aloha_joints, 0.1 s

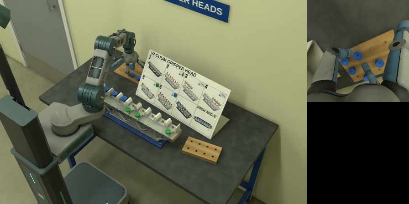R joints 30 -46 45 77 0 58 -4, 658 48 59, 0 0 -100, 94 33 0, 42, tips 0 -31 158, 124 0 138, 0 30 157, -124 0 138. Torso joints 592. Base. Camera -648 -1170 1579, 55 44 -71, 60 -80 -3
[0.526, -0.810, 0.790, 1.345, 0.008, 1.005, -0.062, 0.26, 0.000, -0.031, 0.158, 0.124, 0.000, 0.138, 0.000, 0.030, 0.157, -0.124, 0.000, 0.138, 0.592, 0.000, 0.000, 0.000]

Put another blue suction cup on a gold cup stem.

[0.524, -0.806, 0.814, 1.345, 0.008, 0.982, -0.064, 0.26, 0.000, -0.031, 0.158, 0.124, 0.000, 0.138, 0.000, 0.031, 0.157, -0.123, 0.000, 0.138, 0.592, 0.000, 0.000, 0.000]
